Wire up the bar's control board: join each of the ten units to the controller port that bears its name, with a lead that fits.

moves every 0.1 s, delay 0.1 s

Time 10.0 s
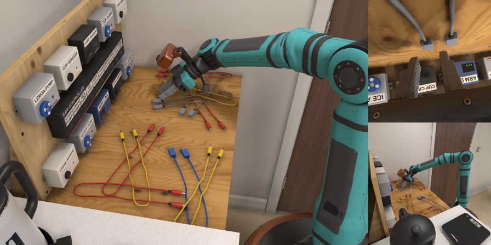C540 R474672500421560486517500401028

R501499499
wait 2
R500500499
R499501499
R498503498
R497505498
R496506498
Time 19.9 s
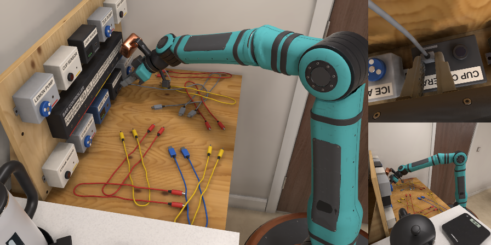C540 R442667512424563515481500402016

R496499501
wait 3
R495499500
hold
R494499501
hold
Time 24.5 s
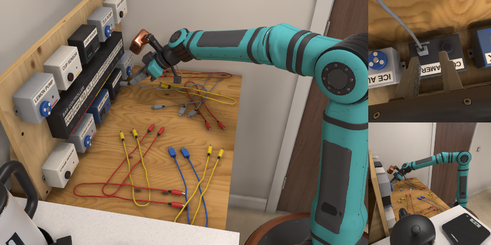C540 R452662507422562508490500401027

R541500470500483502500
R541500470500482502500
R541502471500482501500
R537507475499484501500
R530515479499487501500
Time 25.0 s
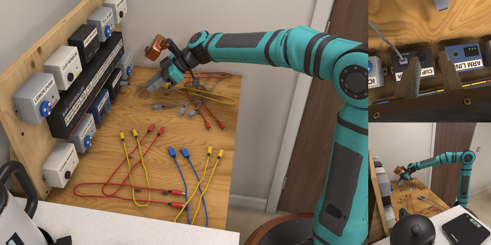C540 R467662496420560491512500401027

R520521486499491501500
R511524492
R505521496
R502517499
R502510499
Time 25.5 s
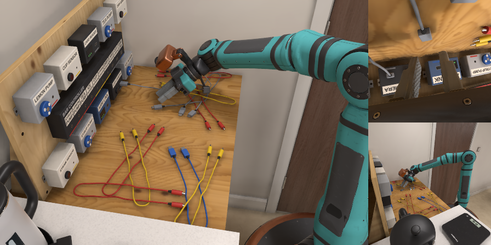C540 R474670491421559481524500403027

hold
hold
hold
hold
R500501499
R499503499500501500500
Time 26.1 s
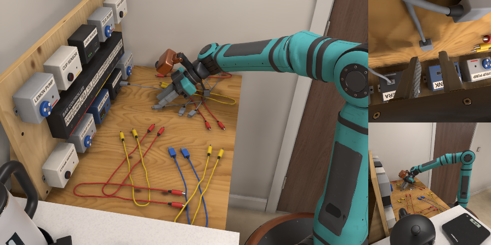C540 R474673491422559480524500403027

R498505499
R497507499500502499500
R497508499
R497508499
R498507499
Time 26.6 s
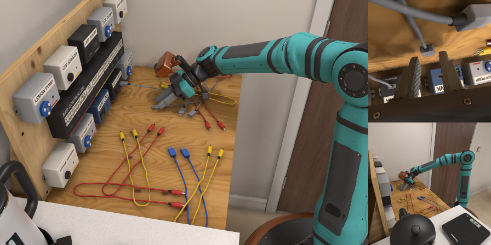C540 R473676491422560482522499403027

R499505499
hold
hold
hold
R501498499501500500473
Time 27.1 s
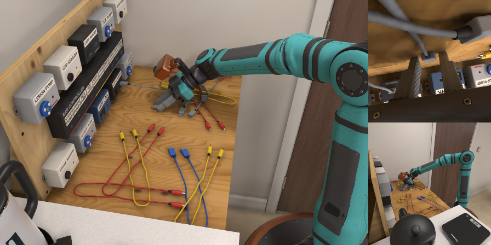C540 R473678491422560482522499402027

hold
hold
hold
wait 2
R501494500
R501488500
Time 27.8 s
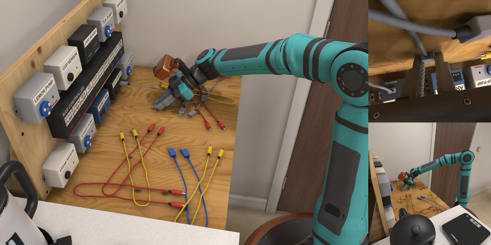C540 R473678491422560482522500402016

R501479500500501500500
R500471501500502500500
R495464506500505500500
R488460513500508500500
R482459520500512500500
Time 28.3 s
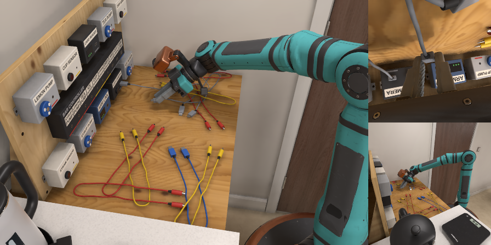C540 R472669492422560484520500402016

R478461524500514500500
R476462526500516500500
R475462527500517500500
R475462528500517500500
R476463528501517500500
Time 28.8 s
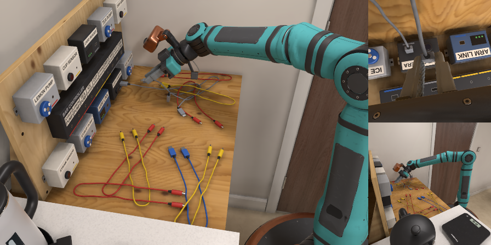C540 R463655501421561499501499400016

R475466526501515501500
R474470523501514501500
R474477518500510501500
R474484513500507500500
R477491508
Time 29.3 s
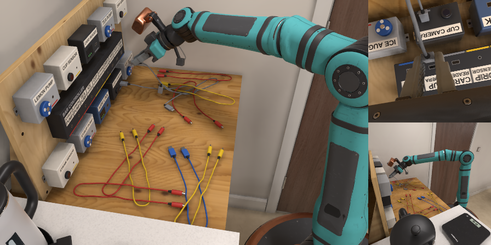C540 R453644511422561513483499402016

R482495505
R489497502
hold
hold
hold
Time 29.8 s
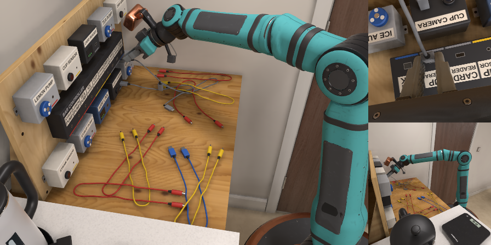C540 R447642513422561515480499402016

hold
hold
hold
hold
hold
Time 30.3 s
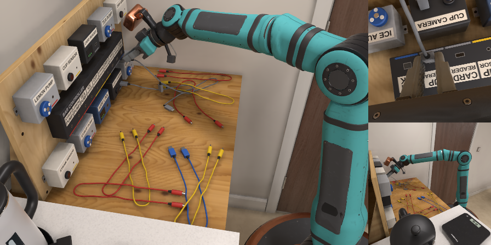C540 R447642513422561515480499402016

hold
hold
hold
hold
hold
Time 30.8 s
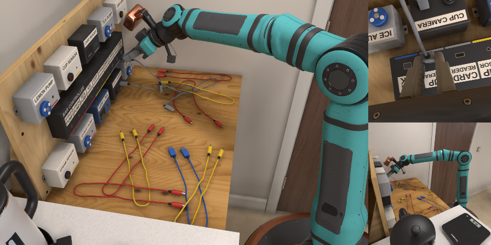C540 R447642513422561515480499402016

R500498499
hold
R498498499
R497499500
R496499500
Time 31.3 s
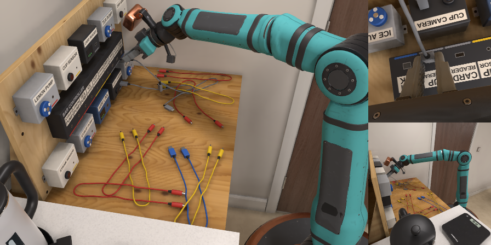C540 R447642513422561515481499402016

R495499500500499499500
R496498500
R497498500
R498498500
R499499499
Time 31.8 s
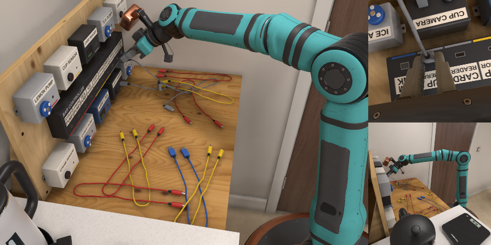C540 R445643513423562514481499402016

hold
hold
hold
hold
hold
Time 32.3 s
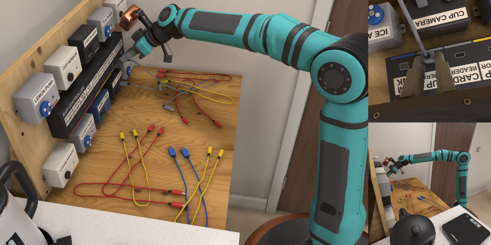C540 R444643513423562514481499402016

hold
hold
hold
hold
hold
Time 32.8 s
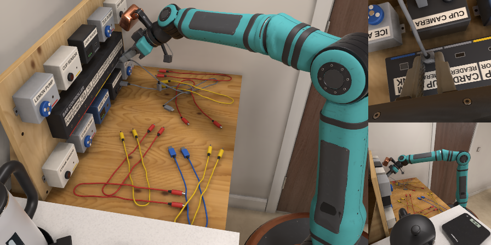C540 R444643513423562514481499402016

hold
hold
hold
hold
hold
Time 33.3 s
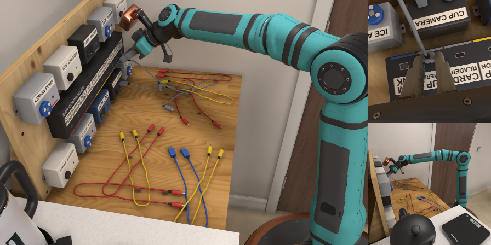C540 R444643513423562514481499402016

hold
hold
hold
hold
hold
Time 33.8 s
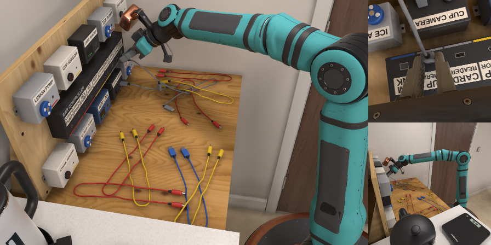C540 R444643513423562514481499402016

hold
hold
hold
hold
hold
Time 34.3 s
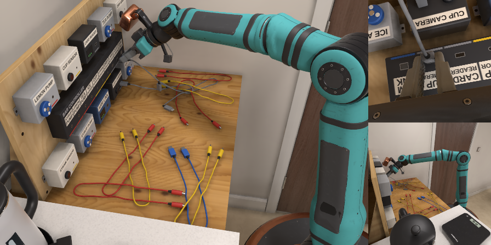C540 R444643513423562514481499402016

hold
hold
hold
hold
hold
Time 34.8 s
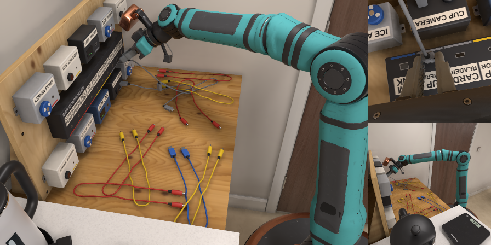C540 R444643513423562514481499402016

R500498499
hold
R499498500
R498498500
R497498500
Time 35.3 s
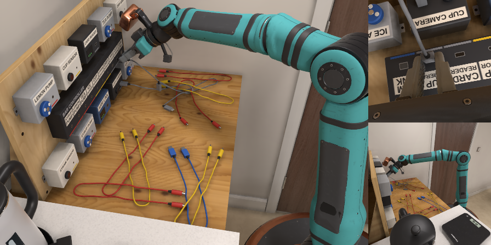C540 R444643513423562514481499402016

R497498500
R497498500
R497498500
hold
R497498499
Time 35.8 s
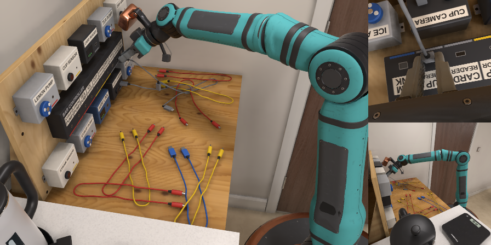C540 R443643513423562514481499402016

hold
hold
hold
hold
hold
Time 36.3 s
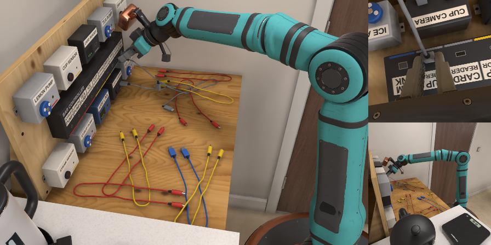C540 R443643513423562514481499402016

hold
hold
hold
hold
hold
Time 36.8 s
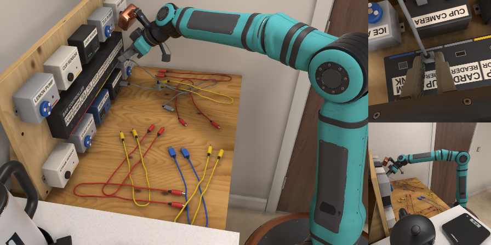C540 R443643513423562514481500402016

R497498499
R496498499
R495498500
R494498500
R493498500
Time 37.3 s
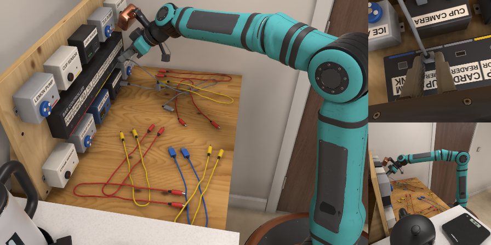C540 R442643513423563514481500402016

R494498500
R495498500
R494498500
hold
hold
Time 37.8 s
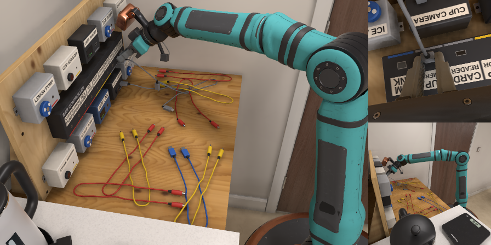C540 R442642513424563514481499402016

hold
hold
hold
hold
hold
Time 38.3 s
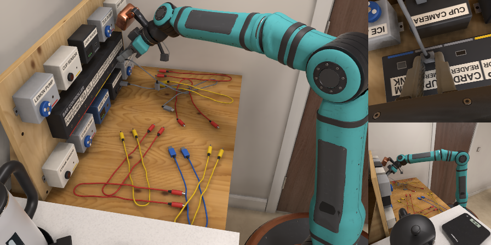C540 R442642513424563514481499402016

hold
hold
hold
hold
hold
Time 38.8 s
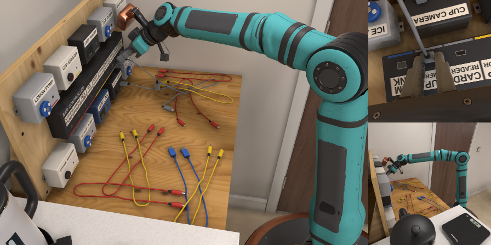C540 R442642513424563514481499402016

R495498500
R496498500
R497498500
R499498499
R500499499
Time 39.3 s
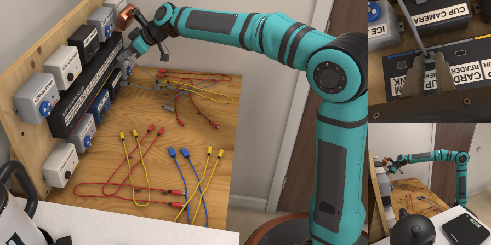C540 R442642513424563514481499402016

R501499499
hold
R502498498
hold
hold
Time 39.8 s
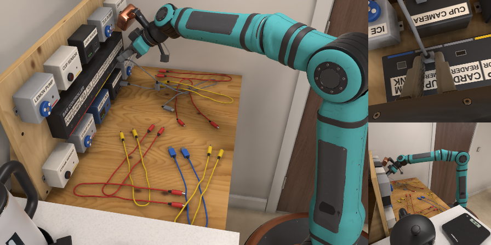C540 R442643513423562515481499402016

hold
R502498499500500500515
R502498499500500500511
hold
R501499499
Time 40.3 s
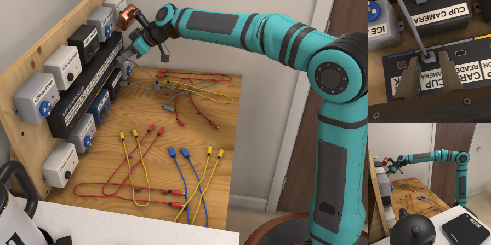C540 R442642513423562515481500402027

hold
R503497499
R505494498
R507491498
R509488497
R510487497
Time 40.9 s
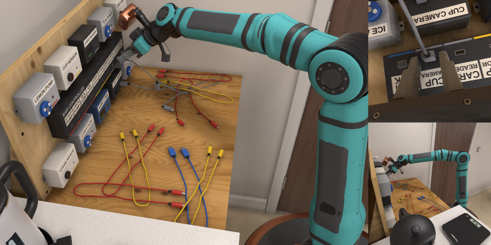C540 R443642513423562515481499402027

R510487498
R509489498
R507491499
hold
hold
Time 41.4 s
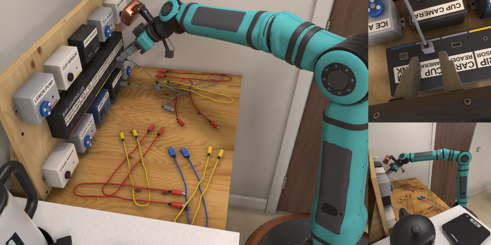C540 R446638512423562515481499402027

hold
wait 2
R505498494500501500500
R509498488500504500500
R515497479500507501500
R520497471501509501500
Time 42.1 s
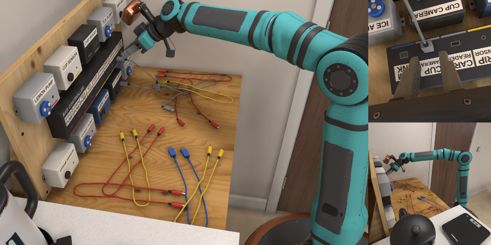C540 R447637511423562515480499402027

R525497463501512501500
R528498457501514501500
R528501452500517501500
R525504451500519501500
R516508453500520501500
